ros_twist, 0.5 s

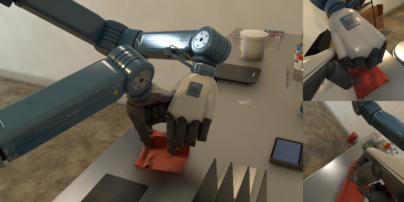R 664 208 26, 13 3 -99, -25 97 -1, 0, tips 21 56 175, 23 77 176, 10 64 89, -14 62 79, -31 60 72. L 741 221 21, -12 0 -99, -9 100 1, 13, tips 21 -41 176, 23 -90 178, 7 -62 106, -14 -57 94, -30 -55 85. Camera 1021 -496 530, -40 80 -44, 90 44 -1

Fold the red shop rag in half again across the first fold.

right_twist: {linear: {x: 0.000, y: 0.000, z: 0.000}, angular: {x: 0.00, y: 0.00, z: 0.00}}
right_gripper: {position: 0.000}
right_thumb: {thumb_x: 0.000, thumb_y: 0.000, thumb_z: 0.000}
right_index: {index_x: 0.000, index_y: 0.000, index_z: 0.000}
right_middle: {middle_x: 0.000, middle_y: 0.000, middle_z: 0.000}
right_ring: {ring_x: 0.000, ring_y: 0.000, ring_z: 0.000}
right_little: {little_x: 0.000, little_y: 0.000, little_z: 0.000}
left_twist: {linear: {x: 0.002, y: 0.000, z: 0.003}, angular: {x: 0.00, y: 0.00, z: 0.00}}
left_gripper: {position: 0.006}
left_thumb: {thumb_x: 0.000, thumb_y: -0.008, thumb_z: -0.001}
left_index: {index_x: 0.000, index_y: 0.009, index_z: -0.003}
left_middle: {middle_x: 0.004, middle_y: -0.001, middle_z: -0.016}
left_ring: {ring_x: 0.000, ring_y: 0.001, ring_z: -0.013}
left_little: {little_x: 0.001, little_y: -0.003, little_z: -0.012}
